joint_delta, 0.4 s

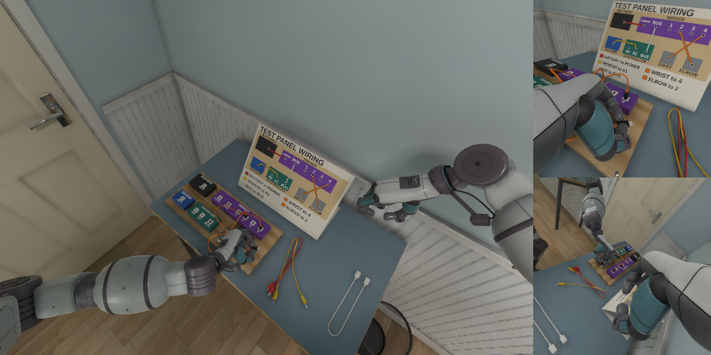R joints 96 74 -80 101 120 -71 -63, 603 -378 336, 1 0 -100, 10 99 0, 10, tips 25 37 133, 26 80 135, 9 55 94. L joints 44 38 -71 119 -7 -60 113, 555 -42 48, 21 -58 -79, -96 -29 -4, 1, tips 25 -42 134, 27 -70 136, 9 -56 78. Torso joints 524. Base. Camera 233 -125 910, 60 9 -80, 18 -98 3

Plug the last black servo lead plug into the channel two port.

R499499500498500500499501t500500500i500500500m500500500 L498494493485491508507499t500497498i501503498m500502505 B500500500
